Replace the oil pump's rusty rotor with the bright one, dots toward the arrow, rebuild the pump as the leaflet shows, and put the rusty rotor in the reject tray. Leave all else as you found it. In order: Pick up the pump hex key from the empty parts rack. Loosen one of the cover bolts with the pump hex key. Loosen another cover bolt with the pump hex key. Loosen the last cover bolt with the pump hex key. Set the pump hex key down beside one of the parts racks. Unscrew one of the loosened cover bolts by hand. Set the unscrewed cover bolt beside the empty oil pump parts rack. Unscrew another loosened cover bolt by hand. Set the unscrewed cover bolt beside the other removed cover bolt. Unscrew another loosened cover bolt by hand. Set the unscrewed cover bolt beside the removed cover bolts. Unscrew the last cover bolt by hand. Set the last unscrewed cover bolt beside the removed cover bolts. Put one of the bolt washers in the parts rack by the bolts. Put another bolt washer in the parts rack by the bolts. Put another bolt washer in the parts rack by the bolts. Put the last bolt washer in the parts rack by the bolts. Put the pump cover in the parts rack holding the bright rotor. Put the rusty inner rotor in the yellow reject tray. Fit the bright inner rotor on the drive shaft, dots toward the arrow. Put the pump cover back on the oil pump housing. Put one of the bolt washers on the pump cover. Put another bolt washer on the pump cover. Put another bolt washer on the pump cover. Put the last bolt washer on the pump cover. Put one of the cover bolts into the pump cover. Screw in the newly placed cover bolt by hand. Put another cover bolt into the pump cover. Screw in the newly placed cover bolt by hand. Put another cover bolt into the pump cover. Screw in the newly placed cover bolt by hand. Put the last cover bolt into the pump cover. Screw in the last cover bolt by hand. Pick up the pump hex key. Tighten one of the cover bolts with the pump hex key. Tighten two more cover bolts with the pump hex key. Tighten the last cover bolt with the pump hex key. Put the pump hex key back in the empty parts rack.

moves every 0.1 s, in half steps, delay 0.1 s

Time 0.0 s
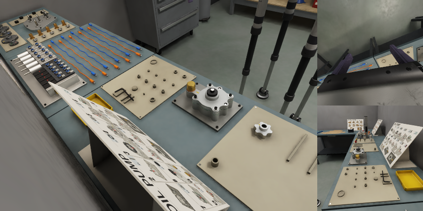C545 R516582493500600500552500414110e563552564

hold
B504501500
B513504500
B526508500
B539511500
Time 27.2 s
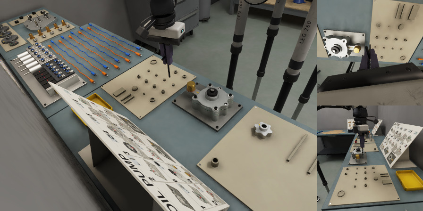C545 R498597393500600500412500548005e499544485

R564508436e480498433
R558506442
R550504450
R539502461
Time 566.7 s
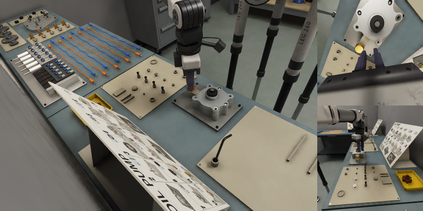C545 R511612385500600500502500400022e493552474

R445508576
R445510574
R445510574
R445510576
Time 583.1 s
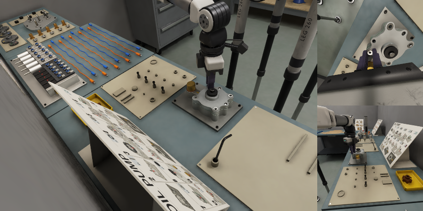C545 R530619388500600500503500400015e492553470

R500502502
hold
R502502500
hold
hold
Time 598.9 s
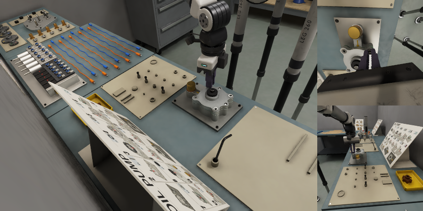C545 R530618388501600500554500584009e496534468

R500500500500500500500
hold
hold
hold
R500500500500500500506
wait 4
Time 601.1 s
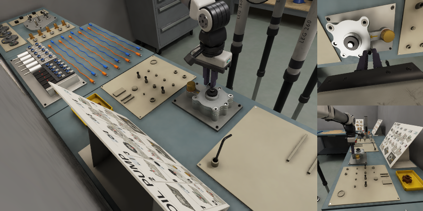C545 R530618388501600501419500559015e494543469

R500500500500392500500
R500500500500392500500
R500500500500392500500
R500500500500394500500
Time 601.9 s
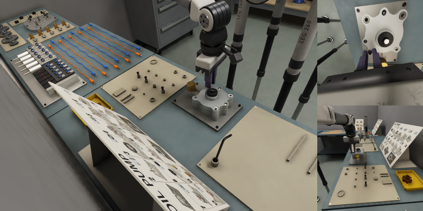C545 R530618388500600501445501417015e493549470

R500500500500394500500e496520500
R500500500500394500500
R500500500500392500500
R498500500500392500500
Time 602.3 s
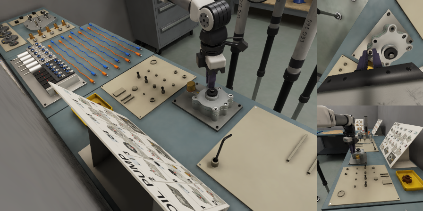C545 R530618388500600500522500402015e492553470

R498500500500392500500
R500500500500394500500e500516500
R500500500500394500500
R500498500500406500500
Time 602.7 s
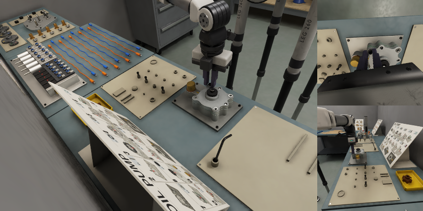C545 R530618388500600500586500449015e492555470

R500498500500428500500
R500500500500456500500
R500502500500482500500
hold
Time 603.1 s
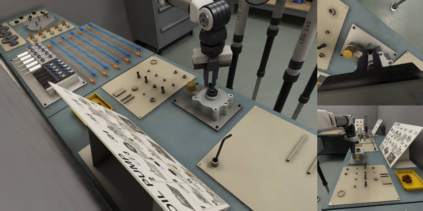C545 R530618388500600500600500501015e492557470

hold
R500500500500500500495
hold
R500500500500502500495
hold
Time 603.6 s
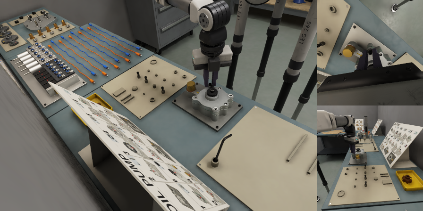C545 R530618388500600500600500503015e492557470

R500500500500500500497
hold
hold
hold
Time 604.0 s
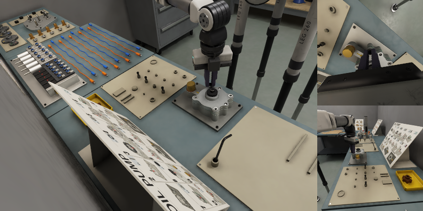C545 R530618388500600500600500502010e492557470

R498500500500500500497
R500500500500518500500
R500500500500542500500
R500500500502570500500
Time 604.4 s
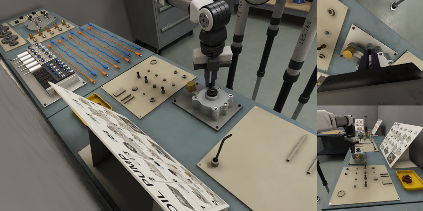C545 R530618388500600500600500493009e492557471

R500500498502592500500
R500500498500604500500
R500500498500608500500e500494500
R498500498500608502500
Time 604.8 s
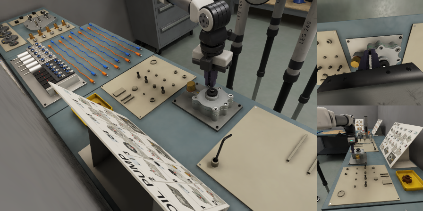C545 R530618388501600500572500430009e492555470

R498500498500608502500
R498500498500608500500
R498500498500606500500
R498500500500606502500e500490500
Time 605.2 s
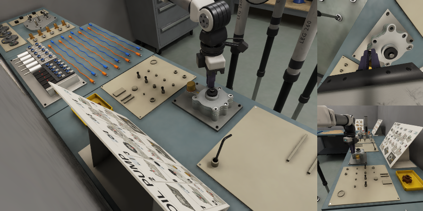C545 R530618388501600501499501400009e492552470

R498500500500608502500
R498500500500608502500
R498500500500608500500
R498500500500608500500
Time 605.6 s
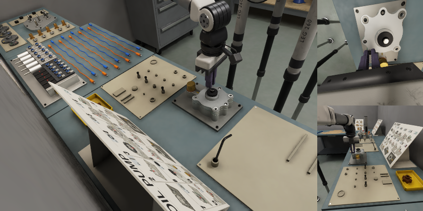C545 R530618388500600501427501432009e493550469

R498500500502608502500
R498500500502606502500
R498500500500606502500
R498500500500608502500
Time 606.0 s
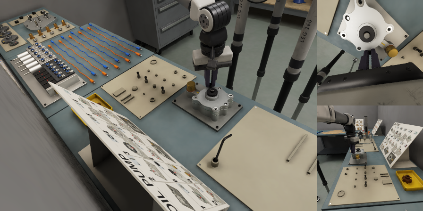C545 R530618388501600501400501506009e493546469

R498500500500608500500
R500500502500608500500
R500500502502608502500
R500500502502606502500
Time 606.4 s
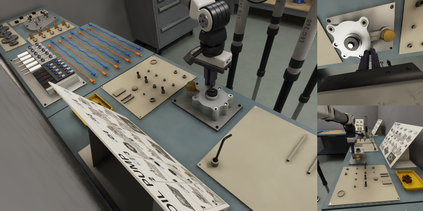C545 R530618388501600500436501577009e494542469

R500500502500606500500e504486500
R500500502500608500500
R500502502502608500500
R500502500502592500500
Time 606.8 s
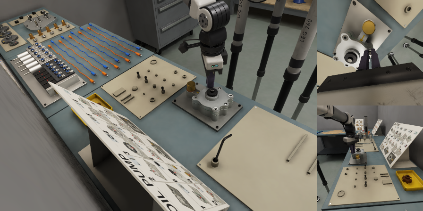C545 R530618388501600500511500599009e495538469

R500502500502572500500
R500502500500544500500
R500502500500518500500
hold
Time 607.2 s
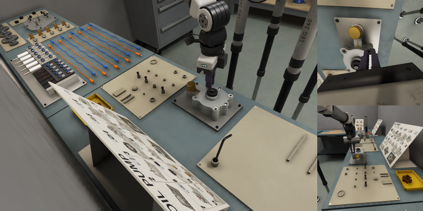C545 R530618388501600500554500584009e496535468

hold
R500502500500498500506
hold
hold
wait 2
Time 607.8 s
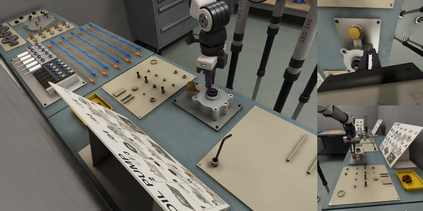C545 R530619388501600500554500584015e496535468

hold
R500500500500492500500
R500500500500470500500
R502500500500446500500
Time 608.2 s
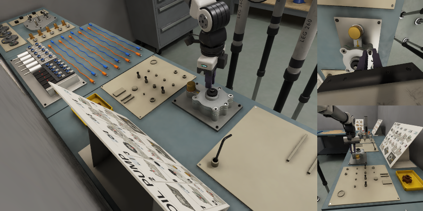C545 R530619388501600500549500587015e496535468

R502498500500420500500e496520504
R500498500500400500500
R498500500500394500500
R498500500500394500500
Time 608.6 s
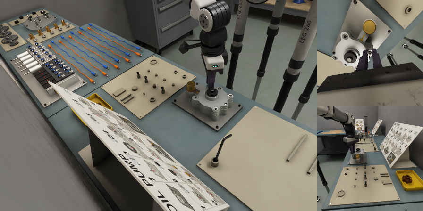C545 R530618388501600501488500599015e495539469

R500500500500392498500
R500500500500392500500
R500500500498394500500
R500500500498394500500
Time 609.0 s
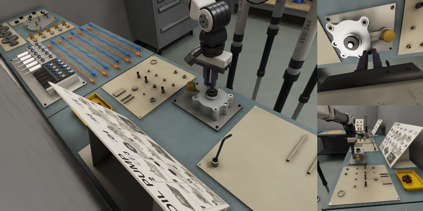C545 R530619388501600501426500568015e494542469

R500500500500394500500e496524502
R500500500500392500500
R500500500500392498500
R498498500500394498500
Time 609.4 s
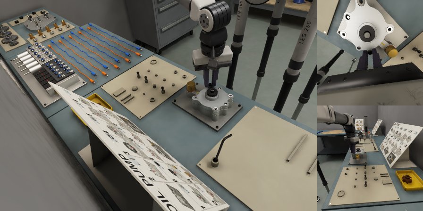C545 R530618388500600501401500483015e493547470

R500500498500394500500
R500500500500392500500
R500500500500392500500
R500500500498394500500
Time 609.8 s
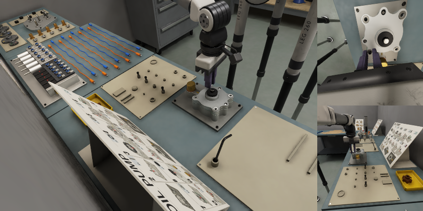C545 R530618388500600501444501417015e493550470

R500500500500394498500
R500500500500394500500
R500500500500392500500
R500500500500392500500
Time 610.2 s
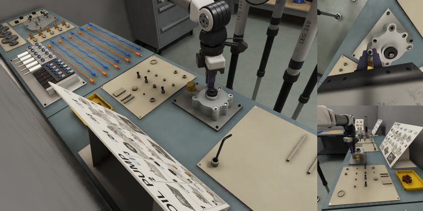C545 R530618388500600500520500402015e492553470

R500500500500394498500
R500500500500394498500
R500500500500394500500
R500500500500398500500
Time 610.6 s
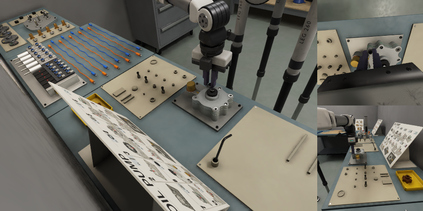C545 R530618388501600500585500447015e492555470

R500500500500416500500
R500500500500442500500
R500500500500470500500
hold
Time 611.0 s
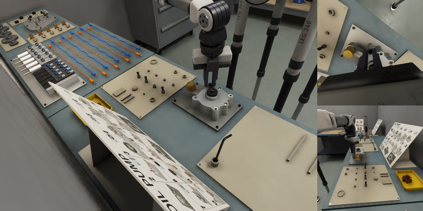C545 R530618388500600500600500499015e492557470

R500500500
hold
R500500500500500500495
hold
R500500500500500500495
hold
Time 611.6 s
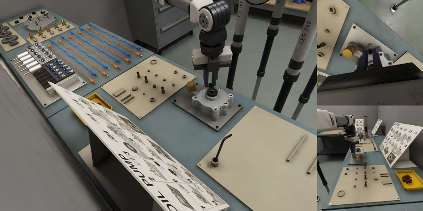C545 R530618388500600500600500501015e492557470

R498500500500502500497
hold
hold
hold
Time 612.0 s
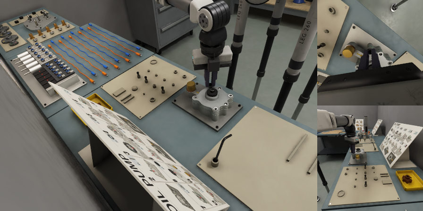C545 R530618388501600500600499500010e492557470

hold
R498500500500500502497
R498500500500506502500
R498500500500528500500
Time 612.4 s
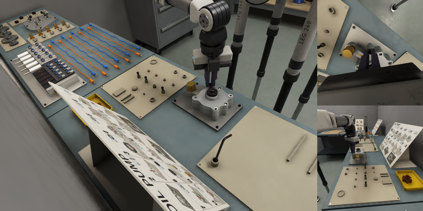C545 R530618388501600500600499500009e492557470

R498500500500556500500
R498500500500584502500
R500500500500600502500e500494500
R498500500500608500500
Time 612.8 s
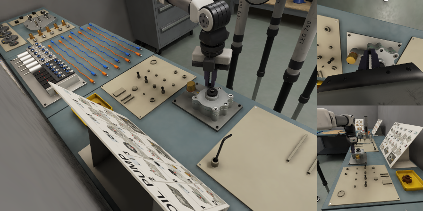C545 R530618388500600500589500453009e492555470

R498500500500608500500
R498500500502608502500
R498500500502608502500
R498500500500608500500
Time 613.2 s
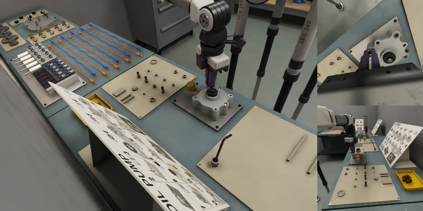C545 R530618388500600501527501404009e492553470

R500500500500608500500
R500500500500606502500e500492498
R500500500500606502500
R500500500500608500500
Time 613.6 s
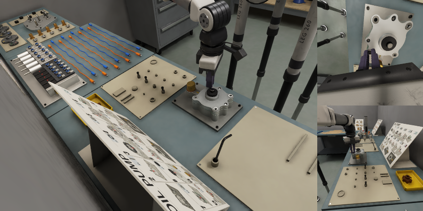C545 R530618388500600500449500414009e493551470

R500500500500608500500
R500500502502608500500
R500500502502608500500
R500500500502606502500
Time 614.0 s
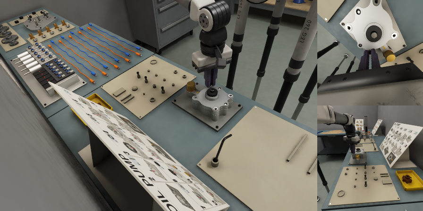C545 R530618388501600501402501478009e493548470

R500500500500606502500
R500500500500608500500
R498500500500608500500
R498500500502608500500e502488498
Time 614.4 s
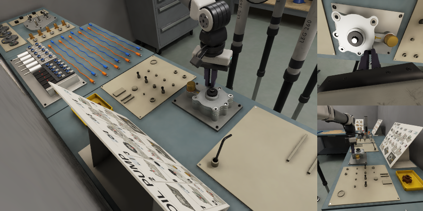C545 R530618388501600500417501555009e494543469

R498500500502608502500
R498500500500606502500
R498500500500606502500
R498500500502608500500
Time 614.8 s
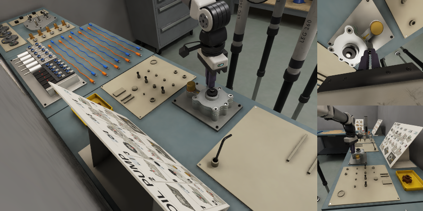C545 R530618388501600500482500598009e495540469

R498500500502602500500
R498500500500584502500
R498500500500558502500
R498500500500530500500
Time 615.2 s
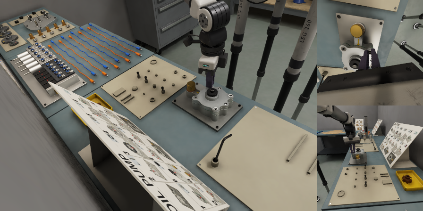C545 R530618388501600500549500587009e496535468

hold
hold
R498500500500498502507
hold
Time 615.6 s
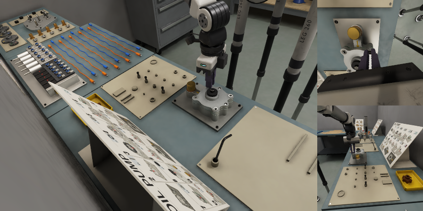C545 R530618388501600500556500583009e496534468

hold
hold
hold
hold
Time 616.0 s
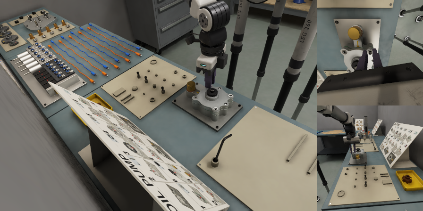C545 R530618388500600500556500583016e496534468

hold
R500500500500482500500
R500500500500458500500e496516502
R500500500500430500500
R500500500500408500500
